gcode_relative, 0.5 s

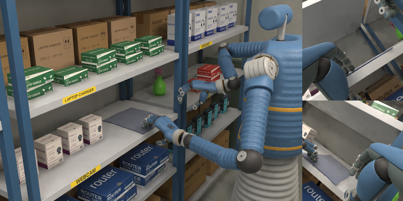R 516 86 1100, 55 17 -82, 78 25 57, 50, tips 27 37 198, 37 113 200, 7 113 200, -22 114 194. L 587 338 980, 75 -19 -64, -62 16 -77, 90, tips 26 -17 198, 37 -133 200, 7 -133 200, -22 -134 194. Camera -466 1968 1893, 52 -78 -34, -84 -55 -1

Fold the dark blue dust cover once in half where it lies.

T1 G91 G1 X6.4 Y30.5 Z-8.9 A0.0 B-0.1 C-0.6 S50.0
T2 G91 G1 X-17.0 Y-0.2 Z19.1 A-0.1 B-0.2 C1.0 S89.9
